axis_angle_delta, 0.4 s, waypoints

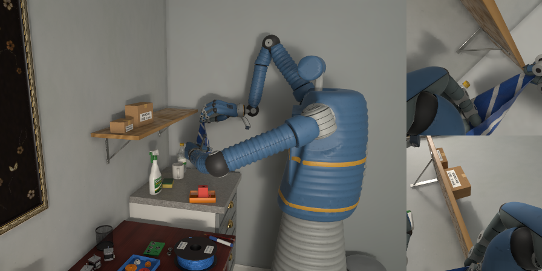R 681 -293 1289, 86 -15 -49, 46 65 61, 0, tips 27 66 199, 37 87 201, 7 81 200, -22 81 193. L 658 -240 1116, -35 -91 -21, -93 36 0, 32, tips 26 -46 198, 37 -104 199, 7 -103 199, -22 -104 193. Camera 128 1709 1637, 26 -94 -21, -96 -27 0

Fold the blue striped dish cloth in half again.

right position: 0.0 0.0 0.0; thumb: 0.3 2.9 -1.1; index: 0.0 -2.0 -0.8; middle: 0.1 -0.8 -0.4
left position: -1.3 -1.0 0.0; rotation: 0.10 -0.18 0.98 0.2; gripper: 3.2; thumb: 0.0 0.0 0.0; index: 0.0 0.0 0.0; middle: 0.0 0.0 0.0
